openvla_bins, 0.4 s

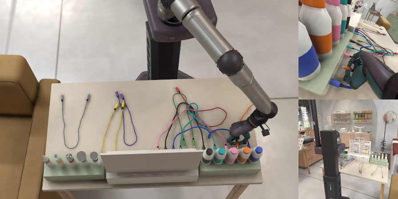R 406 210 1845, 1 74 67, -100 1 1, 2, tips 18 34 106, 19 57 108, 6 45 63, -10 44 56, -23 42 51. Base. Camera 2581, -1 -44 -90

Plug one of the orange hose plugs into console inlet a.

128 130 126 132 127 126 1 128 128 128 128 128 128 128 128 128 128 128 128 128 128 128 128 128 128
